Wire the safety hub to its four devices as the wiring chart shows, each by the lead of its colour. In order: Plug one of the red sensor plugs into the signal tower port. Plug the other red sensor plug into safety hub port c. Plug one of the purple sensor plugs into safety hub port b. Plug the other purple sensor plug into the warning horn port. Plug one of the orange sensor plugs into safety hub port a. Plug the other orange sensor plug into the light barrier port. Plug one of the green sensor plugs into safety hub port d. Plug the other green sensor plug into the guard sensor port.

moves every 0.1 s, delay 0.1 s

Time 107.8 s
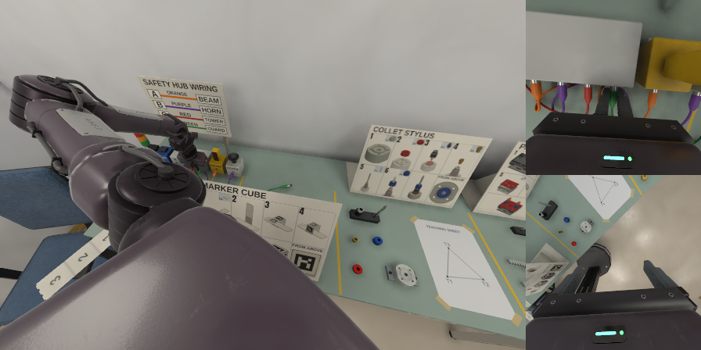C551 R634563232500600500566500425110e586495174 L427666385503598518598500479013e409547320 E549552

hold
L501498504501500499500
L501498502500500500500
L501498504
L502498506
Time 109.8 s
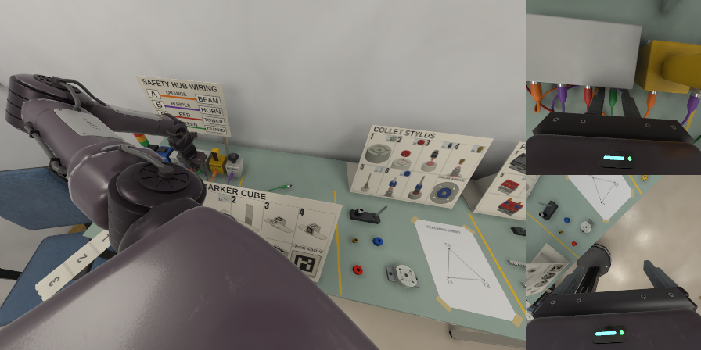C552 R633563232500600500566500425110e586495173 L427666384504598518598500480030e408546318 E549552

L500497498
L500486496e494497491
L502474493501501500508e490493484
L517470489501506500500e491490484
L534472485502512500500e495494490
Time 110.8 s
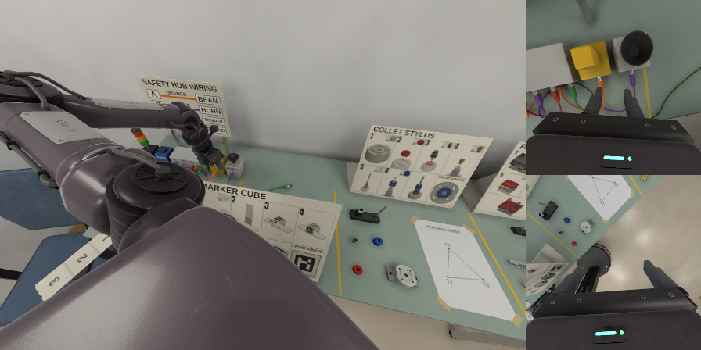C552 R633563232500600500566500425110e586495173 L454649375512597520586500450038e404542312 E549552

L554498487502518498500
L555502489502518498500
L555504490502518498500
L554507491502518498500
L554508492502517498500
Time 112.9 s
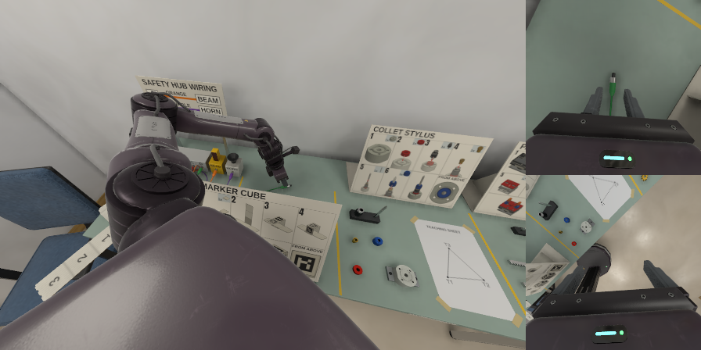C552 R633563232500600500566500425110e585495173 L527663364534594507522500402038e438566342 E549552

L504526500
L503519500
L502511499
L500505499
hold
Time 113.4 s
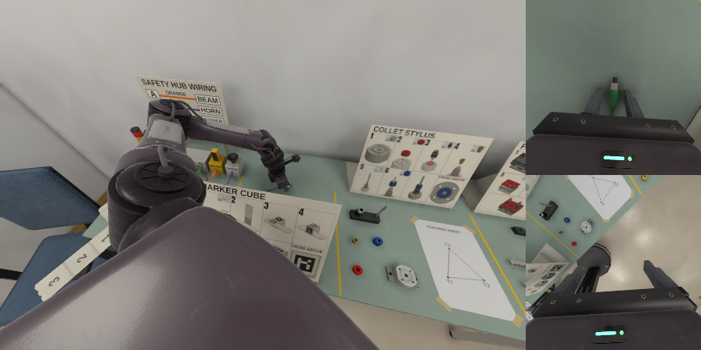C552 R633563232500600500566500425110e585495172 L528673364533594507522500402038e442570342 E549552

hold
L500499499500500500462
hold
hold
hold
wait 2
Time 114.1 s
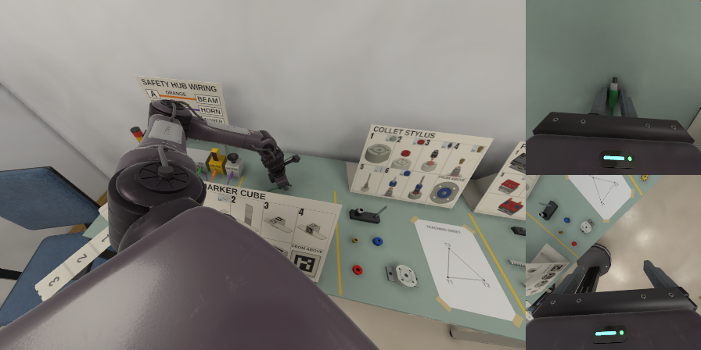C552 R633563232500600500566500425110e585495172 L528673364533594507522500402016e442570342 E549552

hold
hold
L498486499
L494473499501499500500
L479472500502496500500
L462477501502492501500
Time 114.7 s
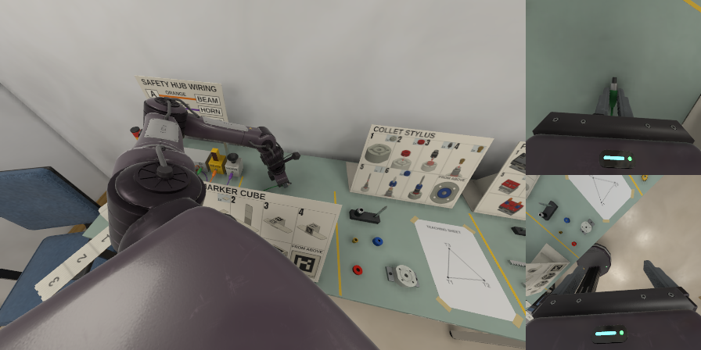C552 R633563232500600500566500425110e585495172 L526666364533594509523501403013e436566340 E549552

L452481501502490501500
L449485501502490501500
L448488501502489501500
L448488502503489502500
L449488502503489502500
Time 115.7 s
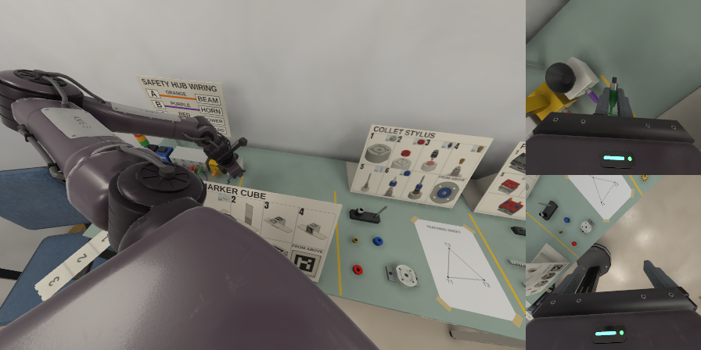C552 R633564232500600500566500425110e586495173 L471652368521594528560511421013e405542312 E549552

L447496505502489502500
L447496506502489502500
L446497507502489503500
L446499507502489503500
L447499508502489502500e496495486
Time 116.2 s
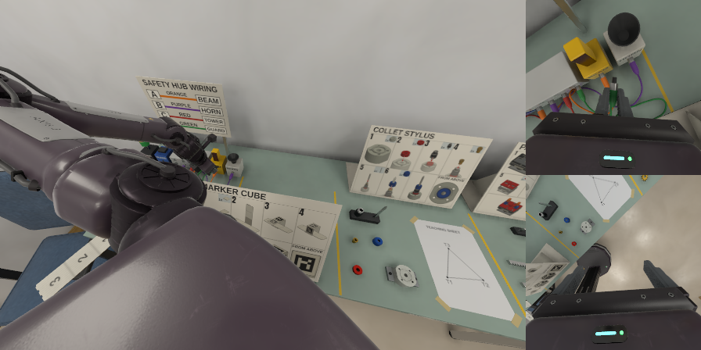C552 R633564232500600500566500425110e586495173 L442650372510593535574517435013e401534302 E549552

L447499507502489502500e496498487
L447499507502489503500
L447500507502489503500
L447502506502489503500
L447503506502489503500
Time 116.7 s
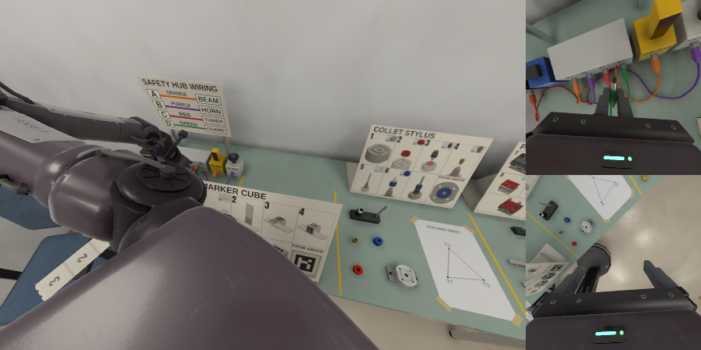C552 R633563232500600500566500425110e586495173 L412650377498592539585522453013e400533297 E549552

L448505506501489503500
L448507506501489503500
L449511505502489503500
L451514505501490503500
L460516507501491502500
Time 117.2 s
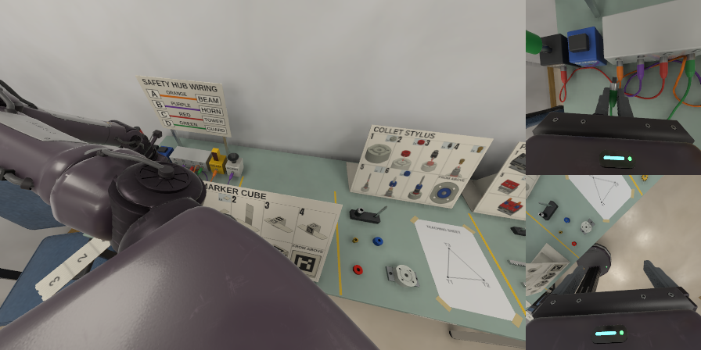C552 R634563232500600500566500425110e586495173 L384656380485591540592527472013e401538302 E549552

L470517508501493502500
L485517510501496502500
L496516511
L501511508
L501505504
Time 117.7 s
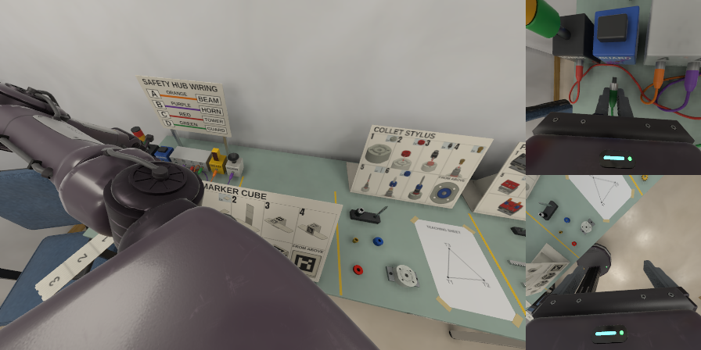C552 R634563232500600500566500425110e586495173 L373665386480590539593530480013e403546310 E549552

hold
hold
L500499498
hold
hold
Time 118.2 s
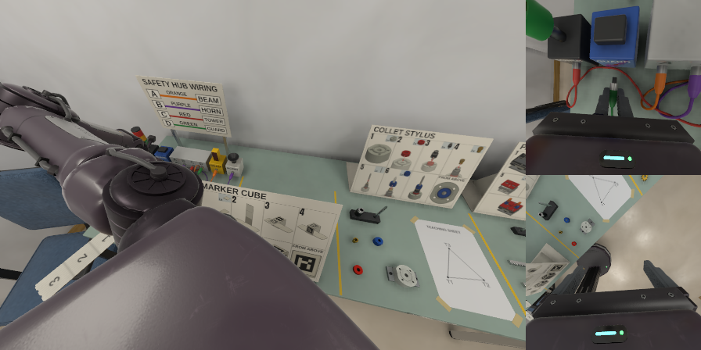C552 R634563232500600500566500425110e586495173 L373666387479590539593530480013e404547311 E549552

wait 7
L500499498
hold
hold
hold
hold
hold
hold
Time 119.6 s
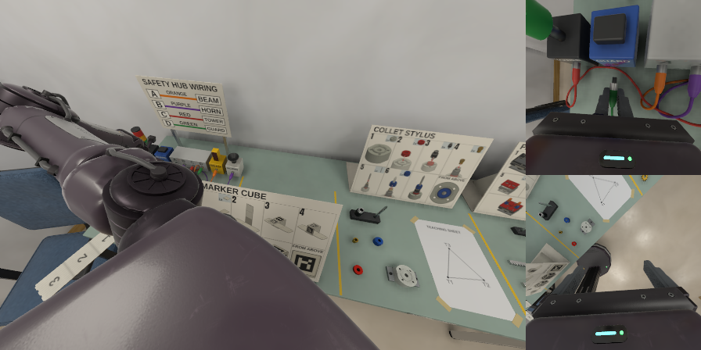C552 R634563232500600500566500425110e586495173 L373666387479590539593530480013e404547311 E549552

L501499505
L502499511
L503499511
L502498508
L502498506
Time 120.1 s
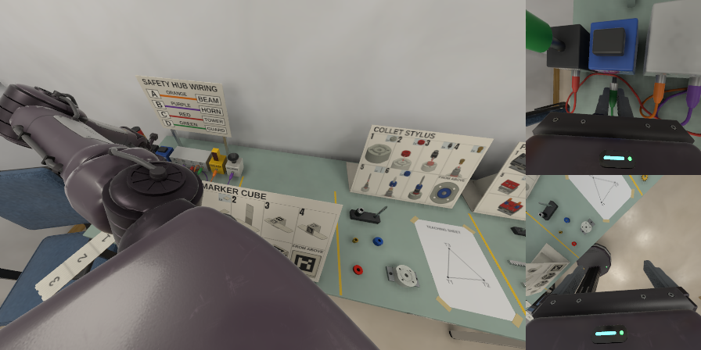C552 R634563232500600500566500425110e586495173 L374666391479590539593530480013e405549314 E549552

L501498506
L501499506
L501499508
L502499510
L502499511
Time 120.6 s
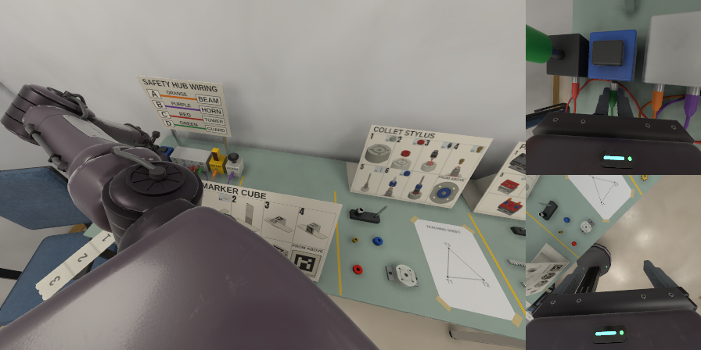C552 R634563232500600500566500425110e586495174 L375666395479590538593530480013e407550318 E549552

hold
L501499509
hold
hold
hold
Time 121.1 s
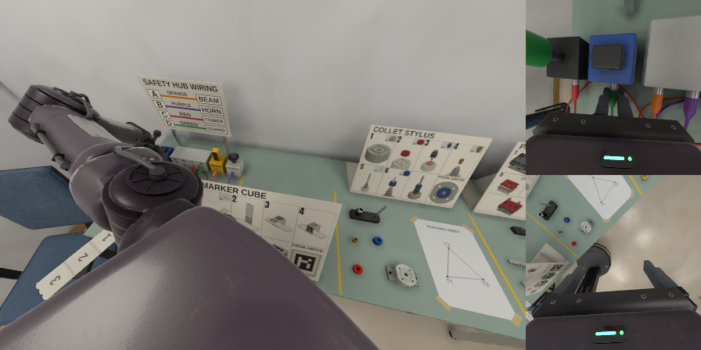C552 R634563232500600500566500425110e586495174 L375666396479590537593530480013e408551319 E549552

L500499504501500500500
L500499502500500500500
L500499504500500500500
L501499506
hold
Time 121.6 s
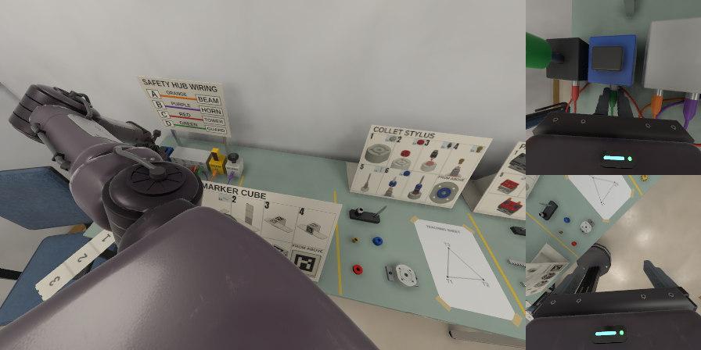C552 R634563232500600500566500425110e586495174 L375666396479591536593529480013e408551319 E549552

hold
hold
L500499502
L499499498
hold
hold
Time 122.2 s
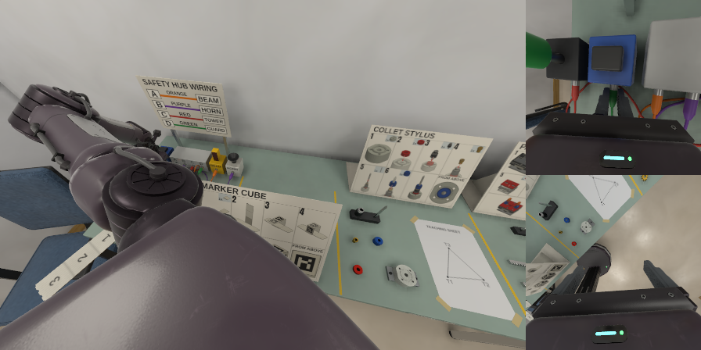C552 R634563232500600500566500425110e586495174 L375666395479591537593530480013e408551318 E549552

L500499498
hold
L500499498500500500517
hold
hold
hold
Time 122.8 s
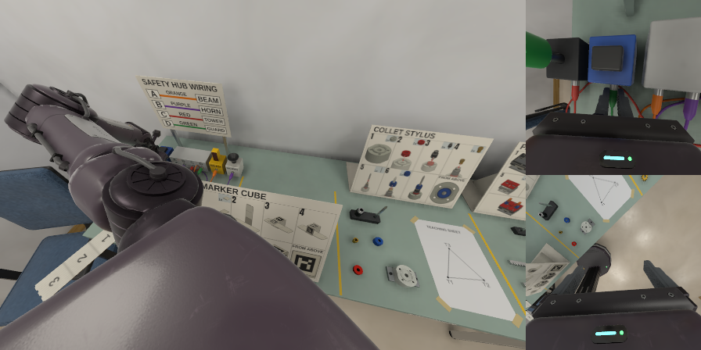C552 R634563232500600500566500425110e586495173 L375666395479591537593530480017e407550317 E549552

hold
hold
L500497498
L502488494
L505477489500500499500
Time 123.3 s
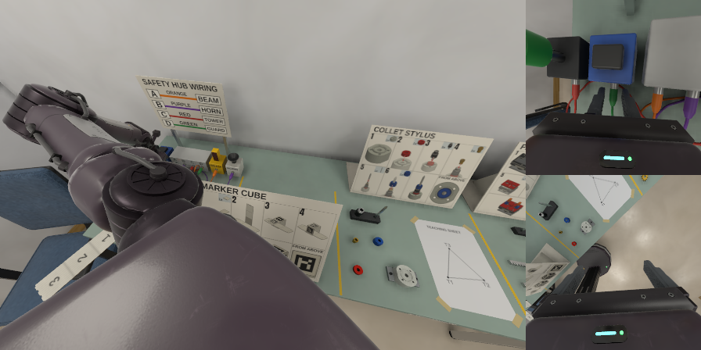C552 R634563232500600500566500425110e586495173 L375665394479591537593530480030e407550317 E549552

L508468481500500497500e484481468
L511463474500500495500e484477462
L513463469500500492500
L514465467500500490500
L514465466501500490500
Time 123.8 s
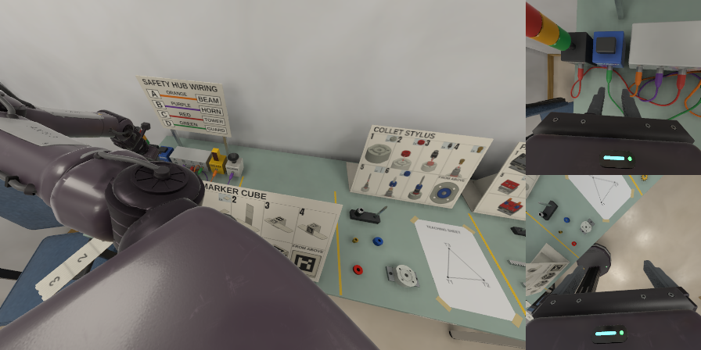C552 R634563232500600500566500425110e586495173 L381648382487592537596521480030e400539300 E549552

L514466467501500490500
L514467468500500489500
L513470470500500490500
L509477477500500493500
L506484483500500495500e513471496
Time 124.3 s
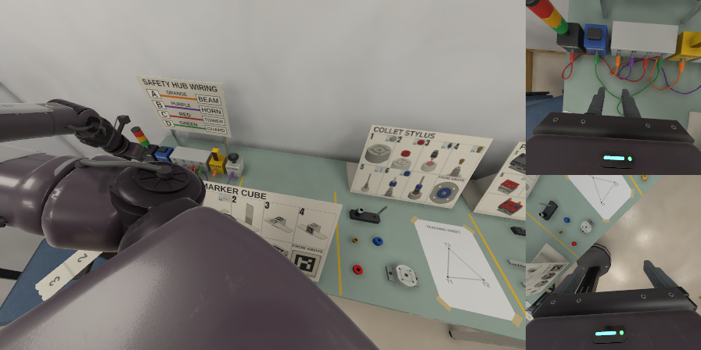C552 R634563232500600500566500425110e586495174 L388629365504592538598504480030e399526275 E549552

L504490489500500496500e520461512
L503494492500501497500e517470515
L502497496e510485509
hold
L499499497
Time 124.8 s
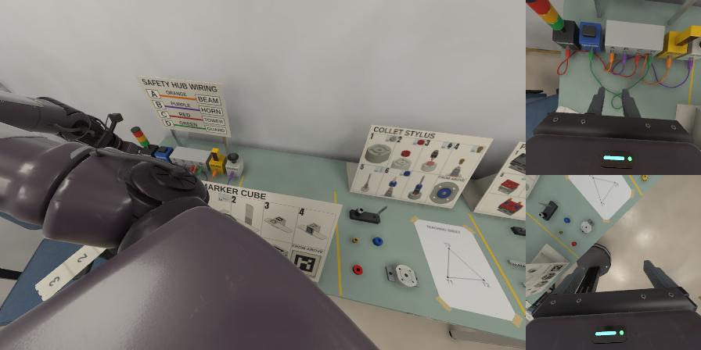C552 R634563232500600500566500425110e586495173 L389626362508592538598500479030e405513279 E549552

hold
hold
hold
hold
hold
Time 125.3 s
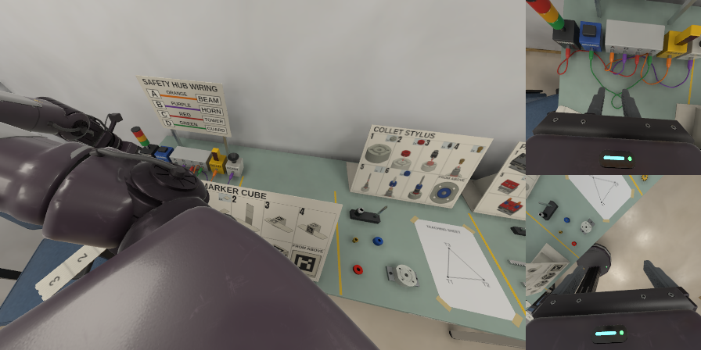C552 R634563232500600500566500425110e586495174 L389626362508592538598500479030e406513279 E549552

hold
hold
hold
hold
hold
hold
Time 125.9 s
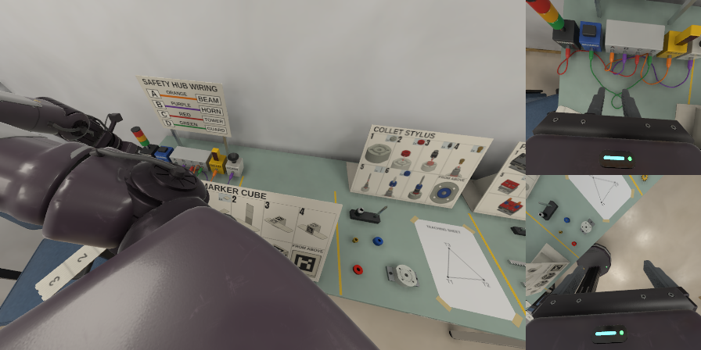C552 R634563232500600500566500425110e586495174 L389626362508592538598500479030e406513279 E549552

hold
hold
hold
hold
hold
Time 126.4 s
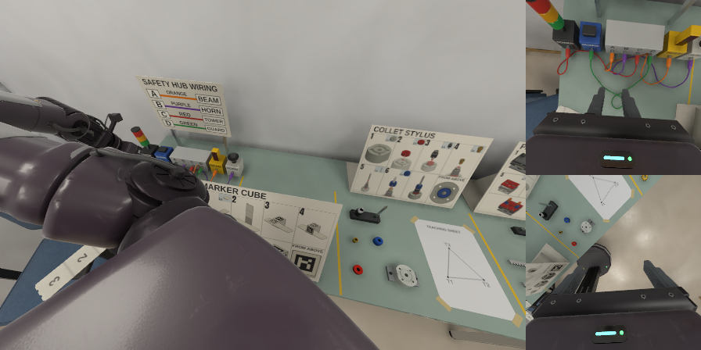C552 R634563232500600500566500425110e586495174 L389626362508592538598500479030e406513279 E549552

done
